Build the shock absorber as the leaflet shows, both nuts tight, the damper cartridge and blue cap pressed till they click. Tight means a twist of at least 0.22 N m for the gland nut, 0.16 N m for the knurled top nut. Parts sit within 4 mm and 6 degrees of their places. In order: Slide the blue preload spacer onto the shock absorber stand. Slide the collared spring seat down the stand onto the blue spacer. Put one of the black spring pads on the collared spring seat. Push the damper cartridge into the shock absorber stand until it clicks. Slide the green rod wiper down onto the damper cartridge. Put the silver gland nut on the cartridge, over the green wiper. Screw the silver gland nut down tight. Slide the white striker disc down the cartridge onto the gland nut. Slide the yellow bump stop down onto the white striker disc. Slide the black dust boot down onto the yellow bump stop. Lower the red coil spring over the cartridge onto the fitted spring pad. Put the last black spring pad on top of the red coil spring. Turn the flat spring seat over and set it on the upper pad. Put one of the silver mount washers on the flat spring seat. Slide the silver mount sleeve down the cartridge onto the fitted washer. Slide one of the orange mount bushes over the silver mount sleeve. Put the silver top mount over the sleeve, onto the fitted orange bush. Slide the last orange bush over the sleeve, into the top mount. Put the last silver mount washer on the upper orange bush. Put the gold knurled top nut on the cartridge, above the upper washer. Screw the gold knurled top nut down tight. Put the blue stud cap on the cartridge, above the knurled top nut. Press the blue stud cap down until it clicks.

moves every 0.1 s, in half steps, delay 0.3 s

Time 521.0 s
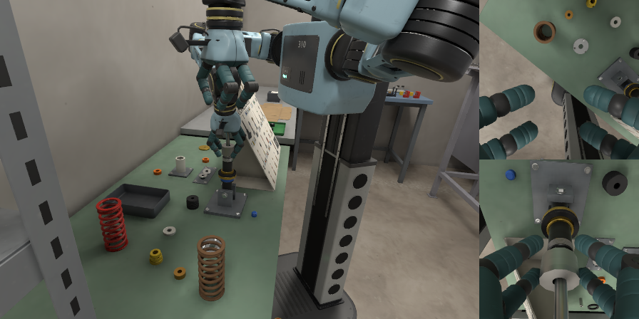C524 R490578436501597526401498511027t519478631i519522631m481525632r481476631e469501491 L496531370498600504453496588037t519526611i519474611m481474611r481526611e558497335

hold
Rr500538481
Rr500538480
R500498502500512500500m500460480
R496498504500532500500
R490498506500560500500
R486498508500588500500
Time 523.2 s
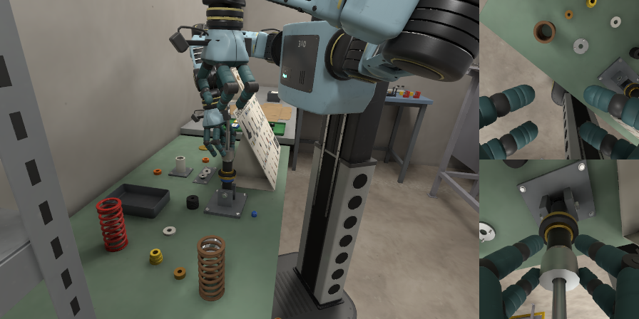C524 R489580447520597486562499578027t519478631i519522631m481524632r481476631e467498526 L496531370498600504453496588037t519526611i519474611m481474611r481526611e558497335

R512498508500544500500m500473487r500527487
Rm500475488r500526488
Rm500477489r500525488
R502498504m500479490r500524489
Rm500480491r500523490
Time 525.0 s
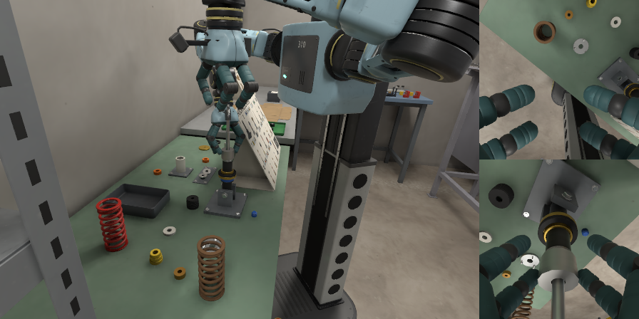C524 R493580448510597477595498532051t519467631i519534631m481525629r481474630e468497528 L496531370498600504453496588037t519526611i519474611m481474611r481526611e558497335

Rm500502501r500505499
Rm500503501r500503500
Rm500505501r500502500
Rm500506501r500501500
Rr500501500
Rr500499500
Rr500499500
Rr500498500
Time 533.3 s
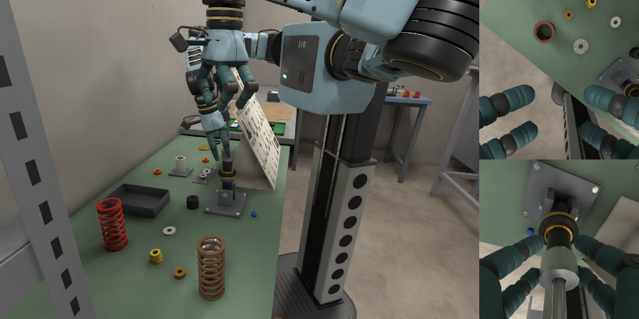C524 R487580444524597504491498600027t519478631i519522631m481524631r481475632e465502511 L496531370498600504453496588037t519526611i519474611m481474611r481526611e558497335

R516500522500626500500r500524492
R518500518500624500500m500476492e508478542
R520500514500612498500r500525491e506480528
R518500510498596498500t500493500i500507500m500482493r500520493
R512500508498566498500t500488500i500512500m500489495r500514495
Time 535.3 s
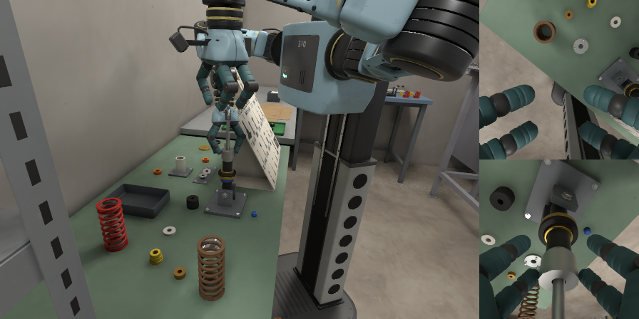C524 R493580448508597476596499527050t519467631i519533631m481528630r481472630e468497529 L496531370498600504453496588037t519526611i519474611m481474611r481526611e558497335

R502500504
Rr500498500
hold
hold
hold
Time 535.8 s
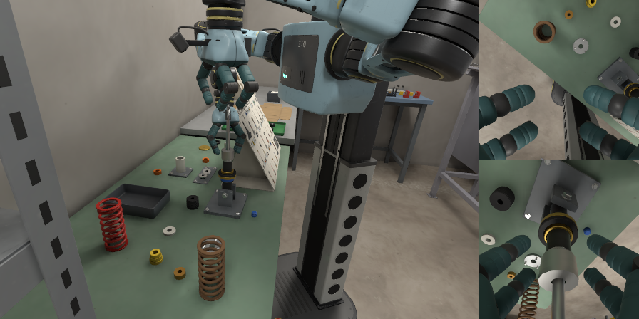C524 R493580449508597476596499527050t519467631i519533631m481533631r481467631e468497529 L496531370498600504453496588037t519526611i519474611m481474611r481526611e558497335

R496500500500478500500
R492500498500452500500
R486500494500420500500
R484500490500394500500
R484500486500378500500
R488498482500370500500
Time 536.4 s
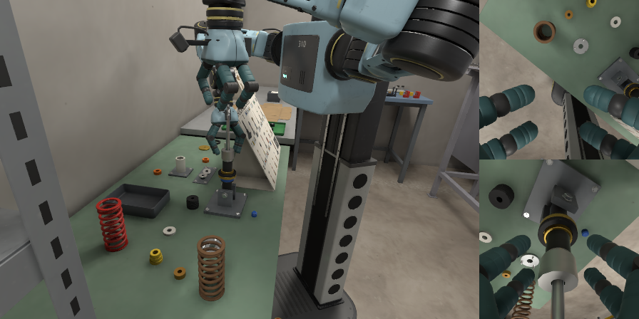C524 R493581449510597477593498536050t519467631i519533631m481533631r481467631e468497529 L496531370498600504453496588037t519526611i519474611m481474611r481526611e558497335

R490496478498366500500
R494496476498366500500
R500498476498366498500e496512414
R504500476500366498500
R508500476500366500500
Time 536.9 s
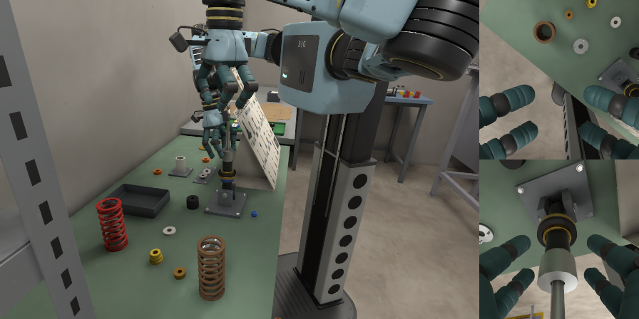C524 R488581447523597492540498591051t519466631i519533631m481533631r481467631e466500521 L496531370498600503453496588037t519526611i519474611m481474611r481526611e558497335

R512498478500366500500
R516498480498366500500
R520498484500366500500
R524498488500366500500
R524500492500366500500
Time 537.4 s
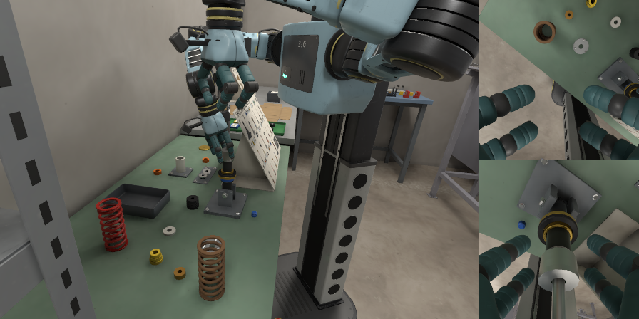C524 R487581441520597516444498583051t519466631i519533631m481533631r481467631e466503501 L496531370498600503453496588037t519526611i519474611m481474611r481526611e558497335

R524500496500366500500
R524500500500366500500e514482462
R524498506500368500500
R524498510500368500500
R524498514500368500500
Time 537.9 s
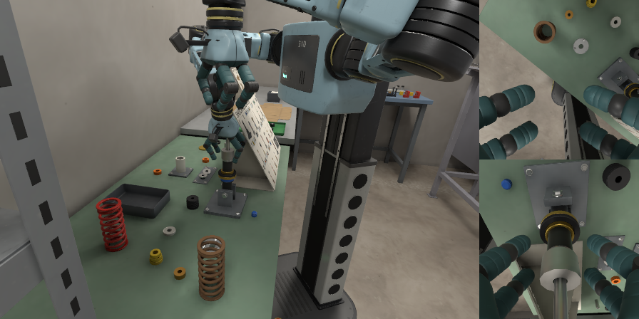C524 R490581436500597525400498507051t519466631i519533631m481533631r481467631e469502490 L496531370498600504453496588037t519526611i519474611m481474611r481526611e558497335

R522498518500366500500
R520500522502366500500
R516500524502366500500
R512500526502368500500
R508498528500370500500
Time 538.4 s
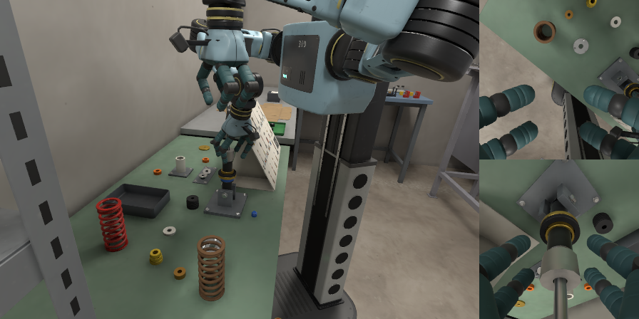C524 R495581437481597517427498432051t519466631i519533631m481533631r481467631e470498489 L496531370498600504453496588037t519526611i519474611m481474611r481526611e558497335

R504498526500382500500
R502498522500398500500t500506500i500494500m500494500r500506500
R500498514502432500500t500502500i500496500m500496500r500503500
Rt500510498i500484497m500484497r500516497
Rt500505500i500495500m500494500r500505500
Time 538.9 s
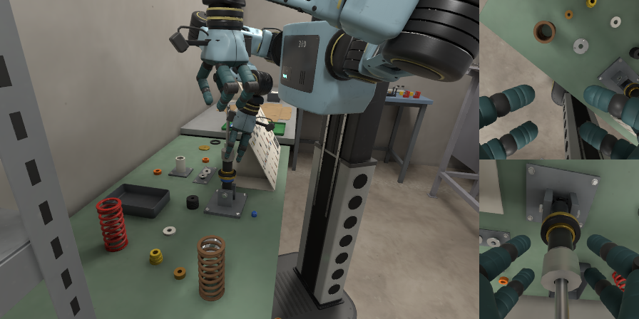C524 R499581441475597494515498401050t519467631i519533631m481533631r481467631e469492498 L496531370498600504453496588037t519526611i519474611m481474611r481526611e558497335

Rt500504500i500496500m500501500r500504500
R502500504500498500500t500503501i500499501r500498501
Rt500507498i500488497m500486496r500513497
Rt500515494i500475490m500472490r500526490
Rt500519492i500470485m500464485r500534485
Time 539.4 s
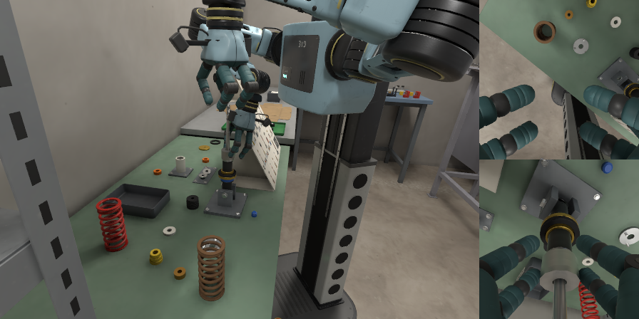C524 R499580442477597490536499407032t519475631i519523631m481528631r481474631e468490500 L496531370498600504453496588037t519526611i519474611m481474611r481526611e558497335

Rt500510496i500483492m500469488r500528488
Rt500488506i500519508m500496501r500502501
Rm500495501
Rt500490504m500494500r500503501
Ri500509502m500492499r500505500
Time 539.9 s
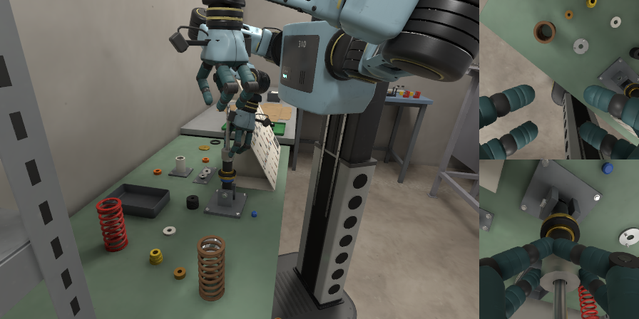C524 R499581442477597490537499407000t519490625i519501623m481525631r481476630e468490500 L496531370498600504453496588037t519526611i519474611m481474611r481526611e558497335

Rr500506499
Rm500491498
Rm500490498r500507499
R500500502500504500500r500508498
R502500498500522500500m500489497
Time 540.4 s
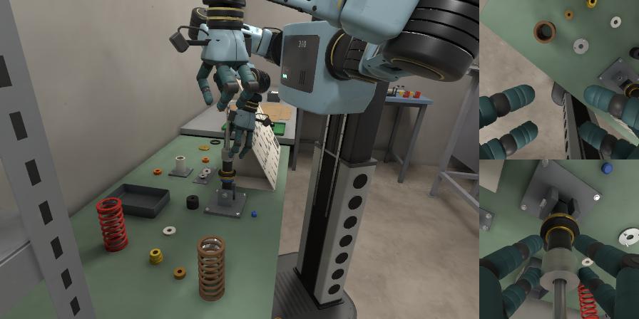C524 R499580442477597489537499407028t519478631i519522631m481526632r481475632e468490500 L496531370498600504453496588037t519526611i519474611m481474611r481526611e558497335

R502500494500548500500m500488497r500509498
R502502488500580500500m500487497
R502502482500606500500m500486496r500510497
R498502480498622500500
R494502480498630500500m500485496r500510497
R490502482498632500500m500485496r500511497
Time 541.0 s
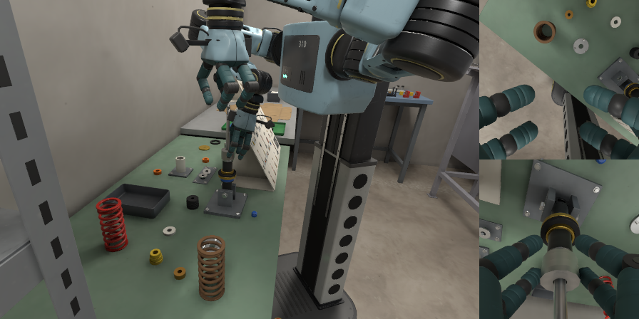C524 R499580441475597496510499401028t519478631i519522631m481526632r481475632e469492497 L497531370498600504453496588037t519526611i519474611m481474611r481526611e558497335

R486500484500634500500m500484496r500512497
R482500488500634500500m500483495e504522484
R480500492500634502500r500513497
R478500496500634502500m500482495
R478500500500634502500r500514496
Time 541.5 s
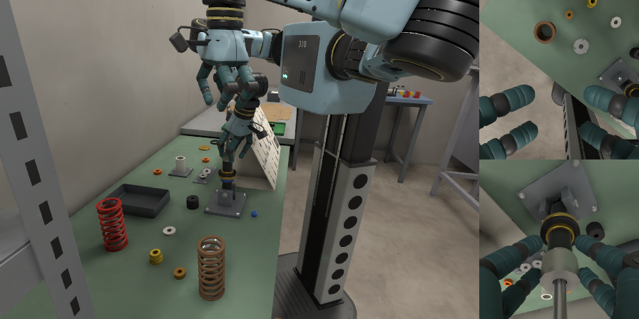C524 R496581436481597517430499428028t519478631i519522631m481526632r481475631e470498489 L496531370498600504453496588037t519526611i519474611m481474611r481526611e558497335

R476500504498636500500m500481494
R476500508498636500500m500480494r500515496
R478500514500636500500
R480500518500634500500m500479494r500516496
R484500520500634500500m500479493r500516495
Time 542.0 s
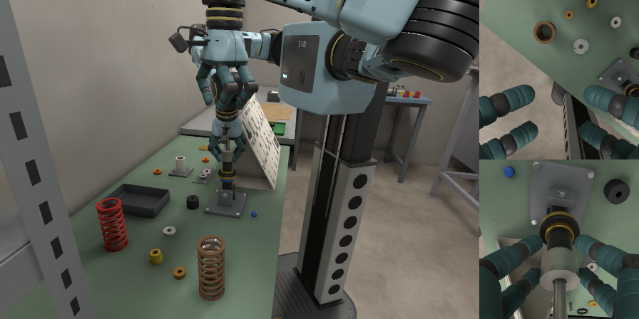C524 R490581436504597525402499520028t519478631i519522631m481525632r481475632e469503492 L496531370498600504453496588037t519526611i519474611m481474611r481526611e558497335

R486500524500634500500m500479493r500517495e486500578
R490500526500634500500m500478493r500518495e490494580 Le498502500
R494500528500636500500e494492582
R498500528500636500500m500478492r500519494e498488586
R504500528500634500500r500520494
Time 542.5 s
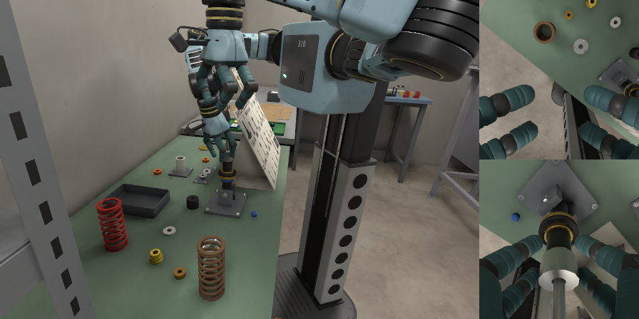C524 R487581441520597514447499585028t519478631i519522631m481524631r481474632e466504503 L496531370498600504453496588037t519526611i519474611m481474611r481526611e558496335

R508500526500634500500m500478492r500521493
R512500524500634498500m500478492r500522493
R516500522500634498500r500523493
R518500520500630498500m500477492r500523492
R520500516500620498500r500524492
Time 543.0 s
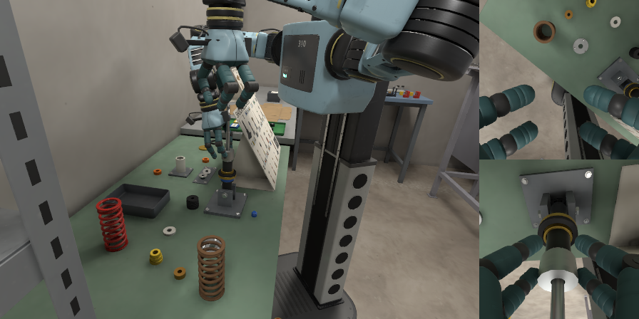C524 R488581447522597490544499590028t519478631i519522631m481523631r481474632e466501522 L496531370498600504453496588037t519526611i519474611m481474611r481526611e559497335

R518500512498602498500t500494500i500506500m500483493r500518493e506488516
R514500508498570498500t500489500i500511500m500490495r500512495
Rm500491496r500511495
R504498504m500493497r500509496
Ri500503500m500494497r500508496
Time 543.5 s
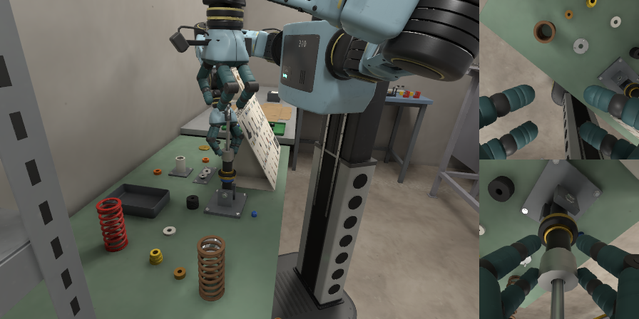C524 R493581448510597477592499539034t519474631i519525631m481524631r481474631e467499529 L496531370498600504453496588037t519526611i519474611m481474611r481526611e558497335

Rm500495498r500506497
Rm500497498r500505498
Rm500498499r500504499
R502498502500500500500m500499500r500502500
Rm500501500r500501500
Rm500502500r500500501
Rm500503501r500499501
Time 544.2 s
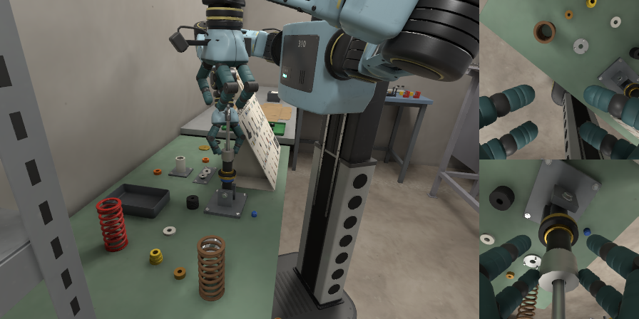C524 R493581448508597476596499528050t519467631i519533631m481526630r481473630e467498529 L496531370498600504453496588037t519526611i519474611m481474611r481526611e558497335

Rm500505501r500498501
Rm500505501r500497500
Rm500504501r500496501
Rr500496501
Rr500497500
R502498502500496500500m500501500r500498500
R498500500500478500500
R494500498500454500500
R488500494500422500500
